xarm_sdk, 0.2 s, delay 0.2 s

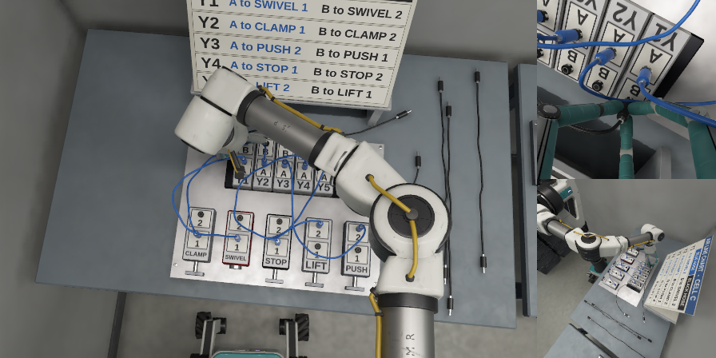R 655 0 77, 26 -17 -95, 16 98 -13, 6, tips 0 -11 198, 6 5 197, -8 5 198. Base. Camera 310 -67 1083, 24 1 -97, 2 -100 -1
arm.set_servo_cartesian([654.7, -0.4, 77.1, -172.2, 16.2, 173.1])
arm.set_gripper_position(29)
arm.move_thumb(0.0, -10.7, 197.9)
arm.move_index(5.8, 4.8, 197.3)
arm.move_middle(-8.4, 4.9, 198.1)
base.move(0.0, 0.0, 0.0)

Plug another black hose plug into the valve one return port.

arm.set_servo_cartesian([654.7, -1.2, 67.7, -172.1, 16.1, 173.1])
arm.set_gripper_position(116)
arm.move_thumb(0.0, 11.2, 188.9)
arm.move_index(-19.2, -11.3, 184.3)
arm.move_middle(19.5, -11.2, 184.1)
base.move(-0.1, 0.0, 0.0)
